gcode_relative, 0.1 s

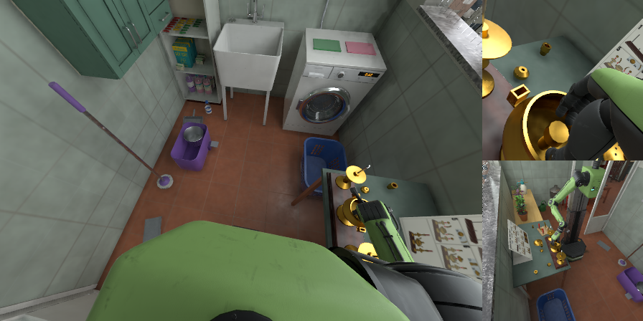R 342 -468 176, 5 -1 -100, 34 -94 3, 40, tips 15 20 124, 24 77 125, 6 74 125, -10 40 66. Base. Camera 114 13 886, 47 9 -88, 18 -98 0

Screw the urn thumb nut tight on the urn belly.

G91 G1 X-0.6 Y0.7 Z2.7 A-0.5 B-0.3 C0.3 S0.0
M100 (thumb) 2.0 15.5 -7.8
M100 (index) -1.2 -7.8 -2.0
M100 (middle) -0.7 -7.0 -3.2
